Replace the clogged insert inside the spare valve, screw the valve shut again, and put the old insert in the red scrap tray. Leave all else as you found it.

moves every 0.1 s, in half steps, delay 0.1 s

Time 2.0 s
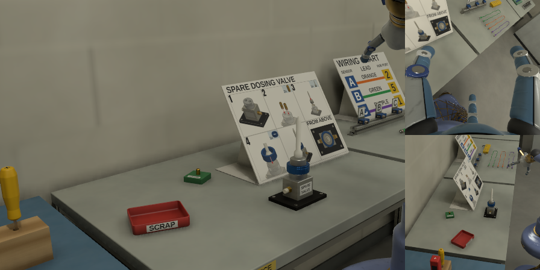C514 R612523495534561572590502456142t500418647i571541647m429541647e577495370

hold
R491504503496496497500t500502501i497498501m503498501
R477512506491488492500t500508503i490494504m510494504
R457522511486480489500t500505500i496498500m504498500
R439530513480474484500i498499499m502499499
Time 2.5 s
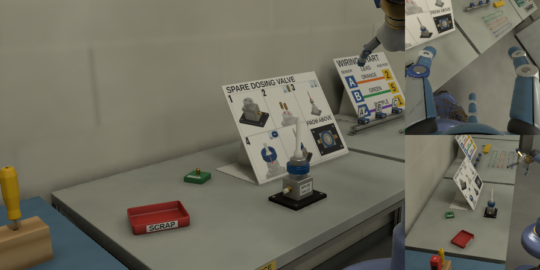C514 R608525496532563571592497461137t500422648i566538649m434538649e577495371

R422536515477468480500t500505498i496498498m504498498e504490521
R410542512473464479500t500503500i498499500m502499500e501488527
R405546511471462479500t500510502i487492503m513492503e510484534
R405548509471460479500t500501499i499499499m501499499e517480542
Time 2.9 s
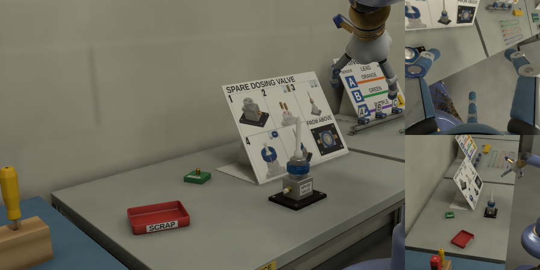C514 R590533499526571566596477486128t500427647i562536648m438536648e579493375

R405552507471460479500t500506499i495497499m505497499
R405554507470460476500t500506498i496498497m504498497
R407558508468456476500t500509500i493496499m507496499
R411562507466454476500t500508500i492496499m508496499
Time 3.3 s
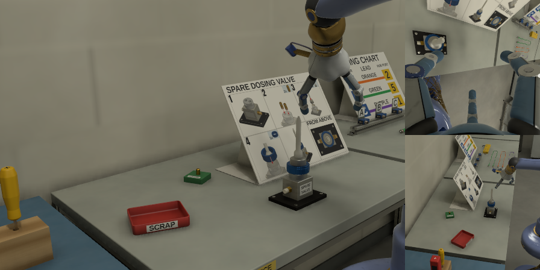C514 R570545500522580556589461521111t500435647i555531647m445531647e582488386

R424566507464452473500t500508500i496498500m504498500
R439570511464448471500t500501500i496498500m504498500
R463564516466452474500t500506501i487492500m513492500
R485552518471462481500t500497500i499499500m501499500
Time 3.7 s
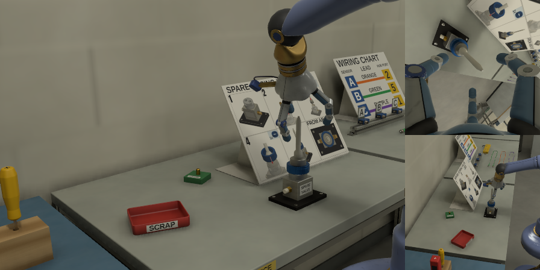C514 R556558501522587543569455557098t500443647i549529647m451529647e586485408

R498534514482476489500t500501500i499500500m501500500
Rt500500499i505503500m495503500
hold
hold
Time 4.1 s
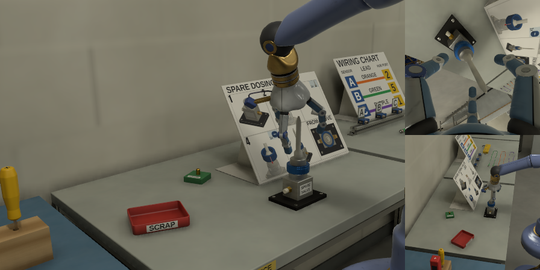C514 R554566504524591534551458575093t500443647i546527647m454527647e587486421

R500502502500502500500t500501500i499500500m501500500
R500512500500518500500t500502500i499499500m501499500
R498522500500536500500t500508500i491495500m509495500
R493534503500558500500t500502500i498499500m502499500
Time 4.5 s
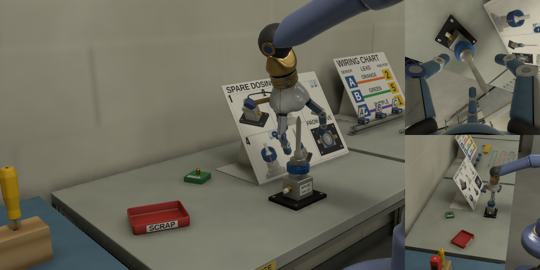C514 R554568504527591532558458570092t500445646i547527647m453527647e587486423

R493542507500576500500t500506500i493496500m507496500
R494544511500582498500t500499500i502501500m498501500
R496540511500582498500e480540590
R498538510500584500500e482542580
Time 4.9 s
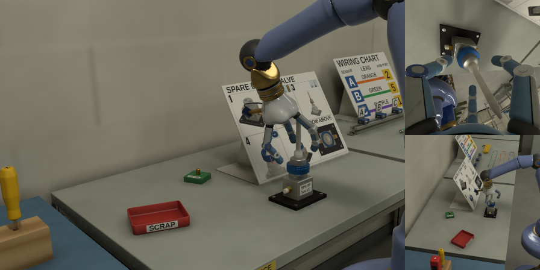C514 R553576505539591516584458535081t500450646i541524647m459524647e584491441

R500534512500584500500e482540568
R500530512500584498500e484538558
R502526511500584498500e491536549
R506522511502584500500
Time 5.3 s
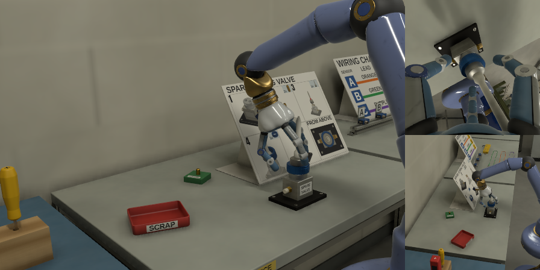C514 R553584506540590487586457472086t500448646i544525647m456525647e580500456

R508518510500582500500e492520523
R507516505498576500500e465510502
R507512505500570500500e436504482
R507506505502564500500t500502500i498499500m502499500e427504477
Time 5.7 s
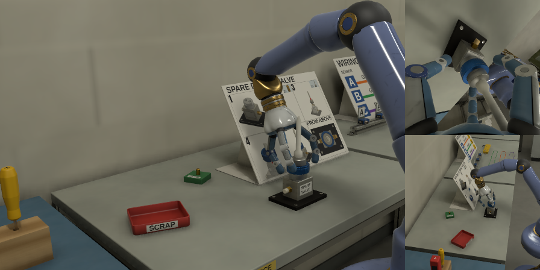C514 R554588507526590466556457429087t500448646i544526647m456526647e576505462

R507502505502558500500t500506500i492496499m507496499e431510479
R507500505500546500500t500505500i496498500m504498500e442514486
R505498505500532500500t500509500i493496500m507496500e459512491
R506498503500518500500t500512500i491494500m510494500
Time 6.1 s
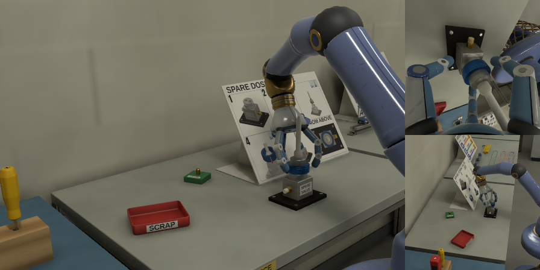C514 R554588508511591459525458413076t500453646i539523646m460523646e562507457

Rt500512500i490494500m510494500e491504496
Rt500512500i490494500m510494500
R500500500500500498500t500512500i490494500m499500500
Ri499500500m502499500
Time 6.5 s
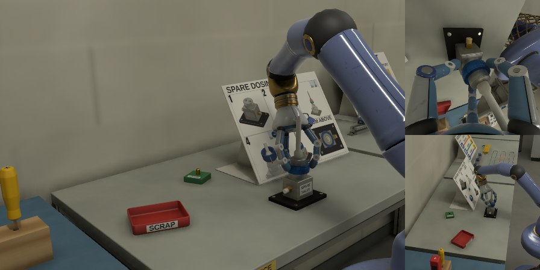C514 R555588508509591459520458412055t500467647i532518647m467518647e559508457

Rt500505498i489494496m512494496
Rt500511494i479488490m524487491
Rt500518490i468482483m533482484
Ri469483484m532483485
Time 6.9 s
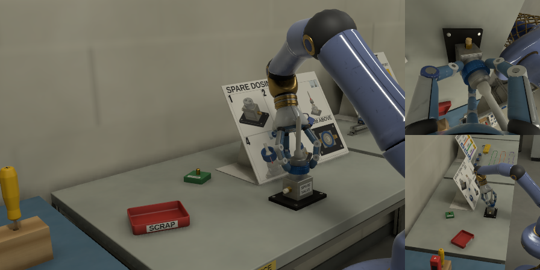C514 R555588508510590458520457412050t500473645i531517646m468517646e559508457

Rt500517492i469484485m531485486
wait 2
R500498502502494500500
R498498502502486500500
R496498501500478500500
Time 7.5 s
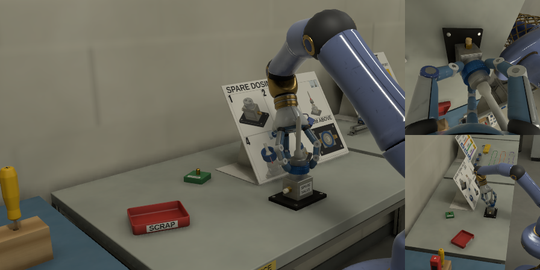C514 R555588508510590459521457412048t500474645i530516646m468516646e559508457

R496498501500472500500
R494498501502466500500i471482485m533489486
R494498499502462500500
R494498499500458500500i471480485m534491487
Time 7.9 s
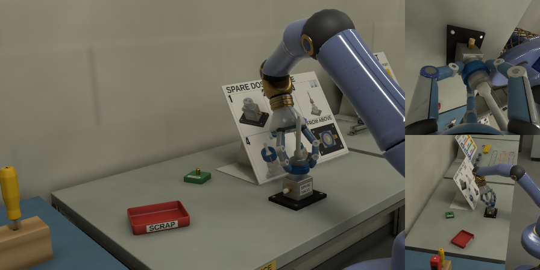C514 R555588508517590461537457417048t500474645i529518646m467514646e557508456

R492498499500452500500
R492498497502438500500
R491498492502422502500t500516493i471482486
R492498488502404502500
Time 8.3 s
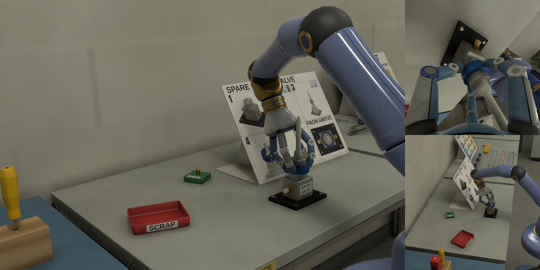C514 R554588507530590469563457436048t500474645i531516646m469516646e556506452

R494498487502390500500
R497498485500384500500
R499498484500384502500i469486486m531490487
R503498484500384502500
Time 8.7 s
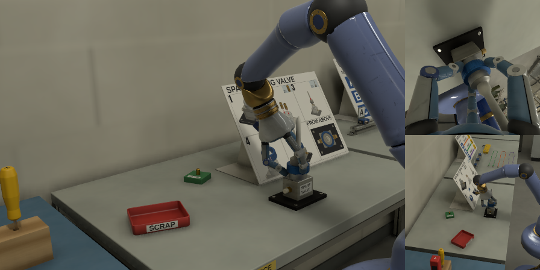C514 R553588506543590499590457498048t500474645i532514646m470516646e559498440

R507498485500384502500
R509498485498384502500
R513498486498384502500i467487486
R512498488498388502500
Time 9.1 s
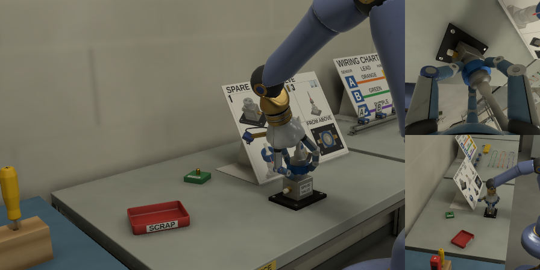C514 R554588504529590532561457567048t500474645i532514646m470517646e573488426

R514498492498394502500
R513498494500408500500
R511498496500422500500t500514494i466487485m530487487
R511498498498430500500
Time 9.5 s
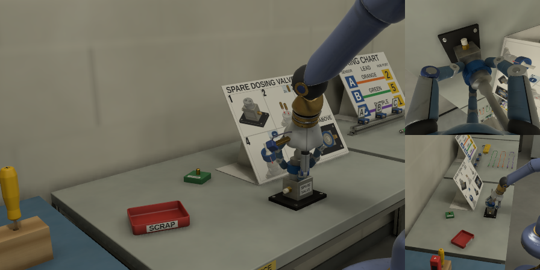C514 R556588503498590543497457590048t500475644i532516647m470518646e588485417

R511498498498432500500
R510498500498430500500
R510498502498430500500t501513494m531487486
R509498504500426502500
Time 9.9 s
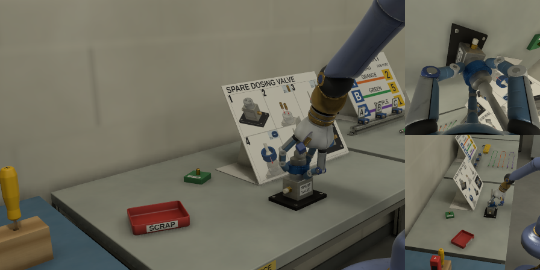C514 R557588504478591536453458577048t500476644i532517647m470518646e590485417

R509498506500410502500
R508496510500396500500
R506496513500388502500
R504496513500386502500t501512495i466485484m533488486
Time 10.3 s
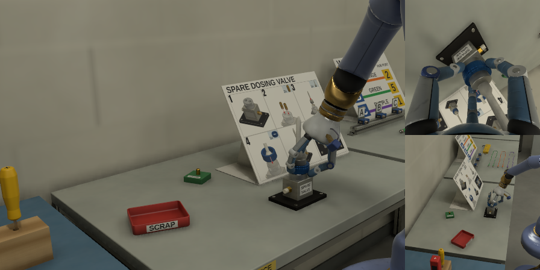C514 R558588505461591516415458533048t500476644i531517647m469517646e585487427

R500496514500386502500
R498496514500386500500
R496496513500384500500
R492496511500386502500t501513494i467487484m533490485
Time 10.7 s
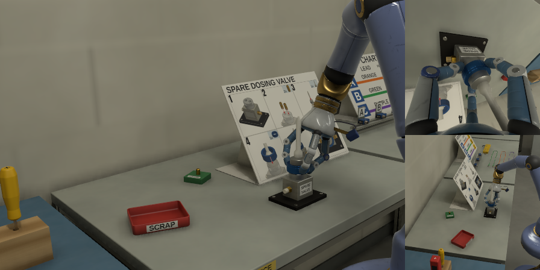C514 R558589507463591481420458458048t500475645i531516647m469516646e578495446

R490496510500386502500
R489496506502390500500
R489496504502406500500
R492496501500424500500e507512519
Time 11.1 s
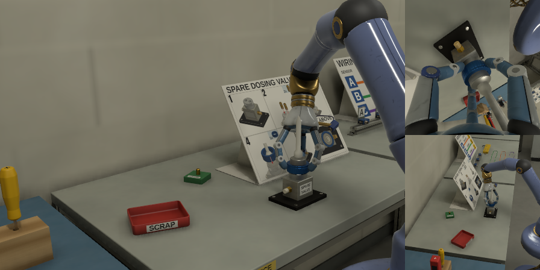C514 R556589508486590460470457415047t500475645i531516647m469516646e572503458

R492498499500432500500t501512494e546506525
R492496499500436500500e568508530
R492496499502440502500e569516535
R494494501502456502500t501512495i467489485m533492486e552514526
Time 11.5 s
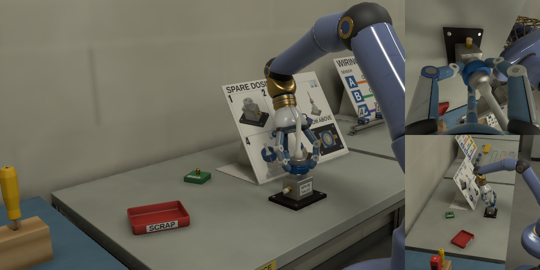C514 R555589508511590458522457412047t500475645i531516646m469515646e579506464

hold
hold
Rt501511495i467488484
R500500500500500500500
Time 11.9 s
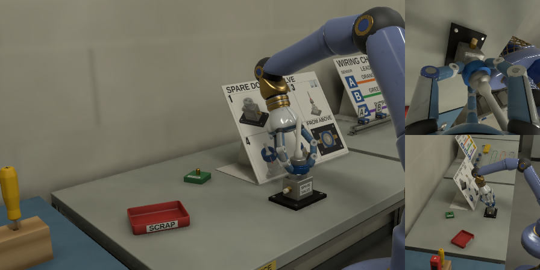C514 R554589508520590463543457421048t500474645i531516646m469516646e586508467

hold
Rt501511496i466488484
Rt501511496i467488485
Rt501511496m534492486
R500500500m534492485
Ri467488484
hold
Rm534493485
Rt501507498i478491492m523492492
R500496502t500502500i494498499m506499499
R500494502502506500500t500499500i501500500m499500500
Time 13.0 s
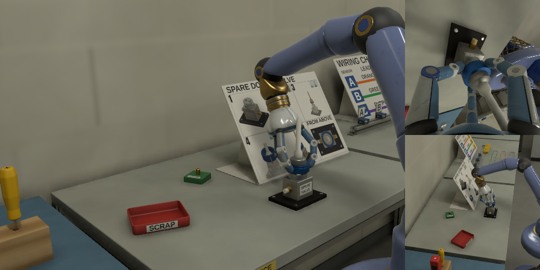C514 R554589508521590462543457421048t500474645i531516646m468515646e586508467

R502496502502520500500t500499500i501501500m500501500
R504498503500542500500t500498499i501501499m500501499
R510498502500574500500i501502500m499501500
R514500500500600500500t500490500i505504500m496503500
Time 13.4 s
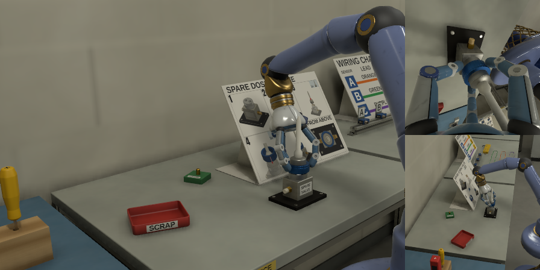C514 R555588508512591460524458413053t500472645i533517646m466518646e587507467

R515500497500610500500t500484501i511508500m490507500
R513500494500612502500t500481502i511508500m488509500
R514498492500612502500t500487501i507505500m493506500
R512498490500612500500i502502500m499502500
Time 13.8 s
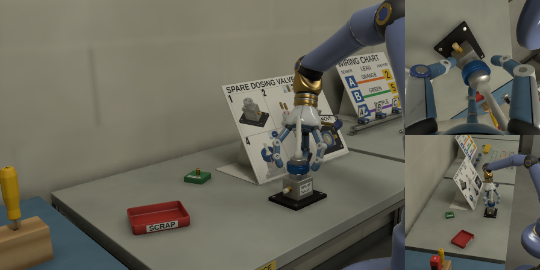C514 R557588508479591464454458422080t500455646i543524647m456525647e594502460

R508500487498610500500m502499500
R507500485500610500500t500499500
R505500485500610500500
R503500484500610500500
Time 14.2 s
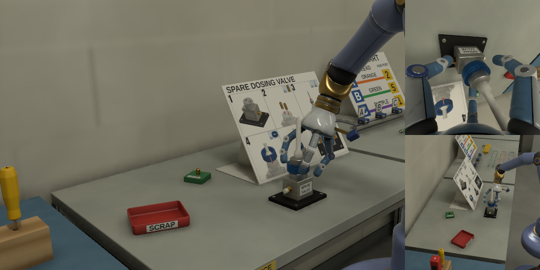C514 R558588506459591491411458482083t500451647i543525647m457525647e596492444

R499500486500610498500
R497498485500608498500
R494498487500600500500
R492500488500590500500
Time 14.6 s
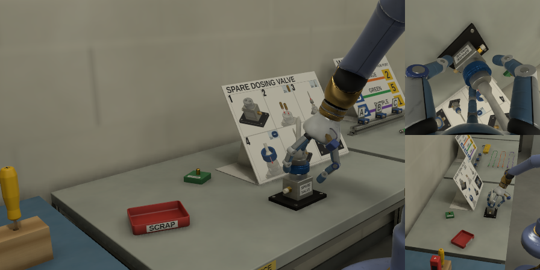C514 R558588504466591524426458552083t500451647i543525647m457525647e591486424

R491500492500582498500
R491500494500574498500
R491500496500570500500
R490500498500572500500
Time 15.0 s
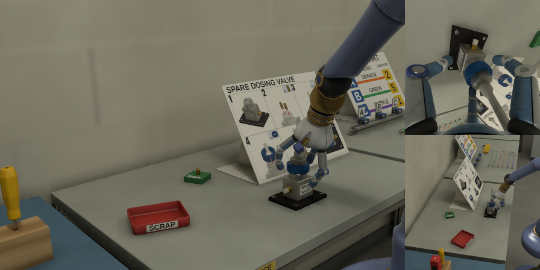C514 R556588503485591539467458585083t500451647i543525647m457525647e589485415

R490498500500574500500
R491498503500574498500
R491498504500584498500
R489498506502598498500
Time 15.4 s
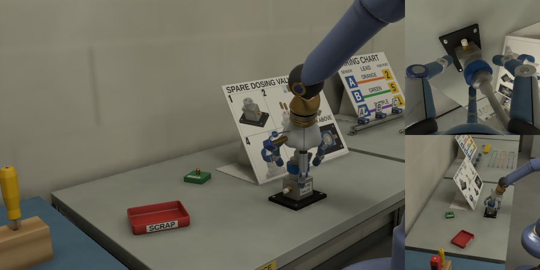C514 R555588503508591541516459590083t500451647i543525647m457525647e587485419

R486498508502608498500
R488500510500610500500e469530594
R490500512500612500500e467538594
R495500515500612498500e466542585
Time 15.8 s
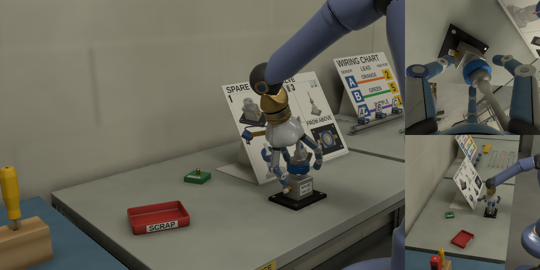C514 R553588504534591523575458551083t500451647i543525647m457525647e581489436

R496502513500612498500e468544578
R499502516500612500500
R503500517500610500500
R506500513500610500500
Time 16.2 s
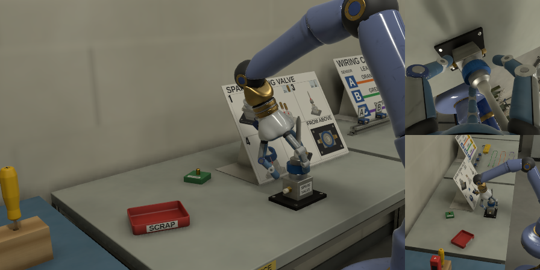C514 R553588506541591490588458479083t500451647i543525647m457525647e575498452

R508500512500602500500
R508500510498584500500
R509502506498570500500e467512502
R509504504498566500500t500504500i497498500m503498500e432510482
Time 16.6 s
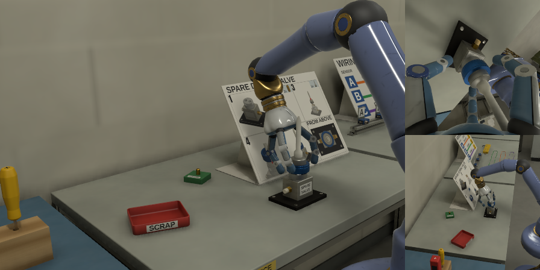C514 R554588508525590465553457427083t500451647i543525647m457525647e574504461

R506500503500560500500t500510500i492495500m508495500e425514478
R507498505502550500500t500512500i490494500m510494500e438516485
R505496505502526500500t500512500i489494500m511494500e465510492
R504498501500508498500t500512500i489494500m511494500
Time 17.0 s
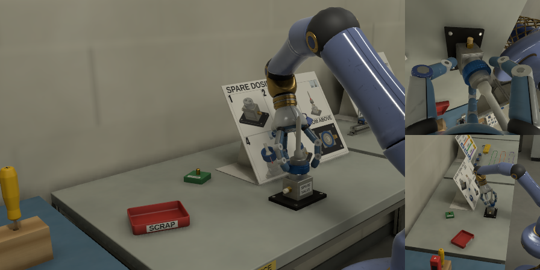C514 R555588508509591459521458412065t500461647i536520647m464520647e560507457

R502500500t500512500i489494500m511494500
Rt500506500i498500499m502499499
Rt500502498i492497497m508496497
Rt500505497i485492494m516492494
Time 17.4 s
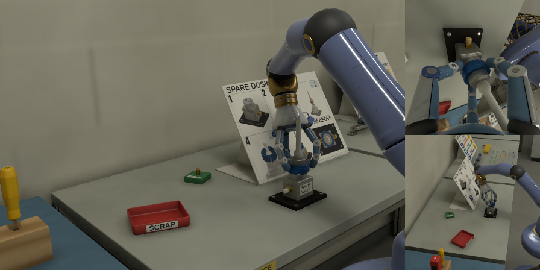C514 R555588508509591459520458412052t500472647i532518648m467518648e559508457

R500500500500496500500t500511494i477488491m523487490
R498500502500480500500m523488491
R494500501500458500500t500510496
R491500496502424500500i479489492
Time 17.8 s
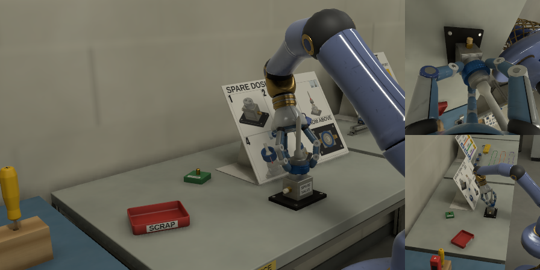C514 R555588508514590459528457414049t500474644i531517646m468517646e558508457

R489500494502396502500t500509497
R488498490500384502500m523490492
R490500486500382500500
R493500484502382500500
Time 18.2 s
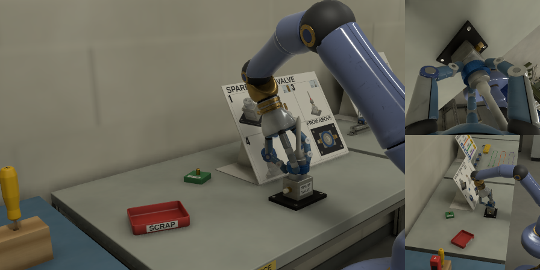C514 R553588507537591479580458457049t500474645i531516646m468516646e556504449

R497498483500380502500
R501498482500378502500
R503500482500380500500
R507500483500382500500i478492493m522492493
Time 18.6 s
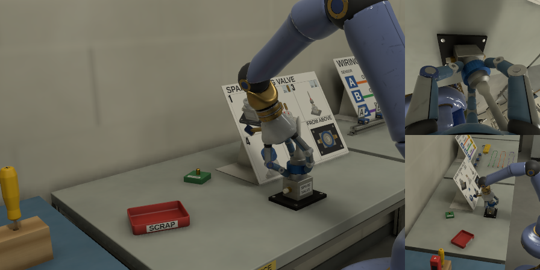C514 R553588505539591516584458534049t500473645i532515646m469516646e563494435

R511500484500382502500
R513500486498380502500
R514500488498382500500i477492492
R514500492500398500500i477492492m522490492
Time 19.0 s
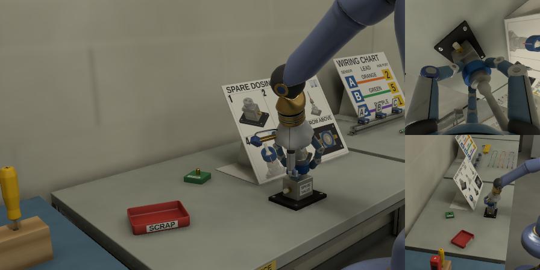C514 R554588503513591540528458586049t500475645i532516646m469517646e580486422

R513498496500418500500t500507497
R511498498498428500500
R511500498498430500500i477491492
R511500498500432500500
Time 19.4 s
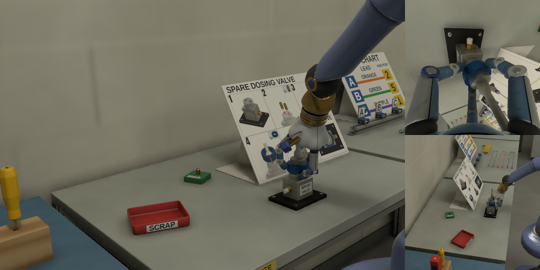C514 R556588503488591540474458587049t500475644i531517646m468517646e589485416

R510500500500432500500
R510498502498430502500
R509498506498418502500
R509498508500406502500
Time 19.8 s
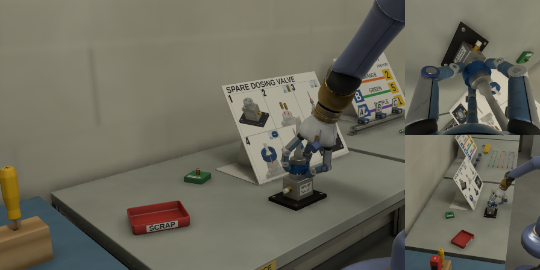C514 R557588504470591529434458563049t500475644i531517646m468518646e589485419

R508498512502396502500m524490492
R506498513500388502500i478491492m524491492
R501498514500382500500i478492492m525491491
R499498516500382502500m525492491
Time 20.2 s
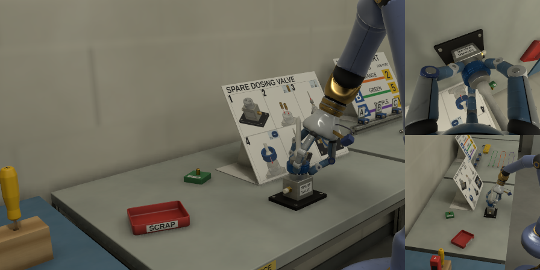C514 R558588506458591499409458498048t500475644i530516646m467517646e582489434

R495498515500382502500
R493498515502384502500
R490498512502384502500i478493492
R486498510500384502500m525493492
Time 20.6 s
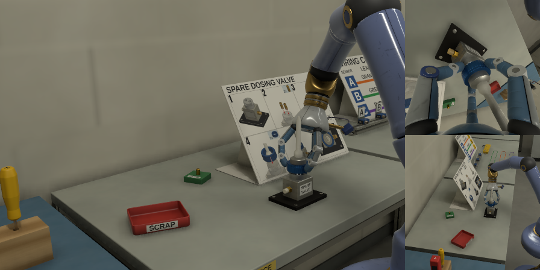C514 R557588508474591467444458428048t500474644i530516646m468516646e576498452

R487498506500396500500
R489498502502416500500e489516516
R490498500500430502500e525508519
R490498498500434502500i477493492e558508529
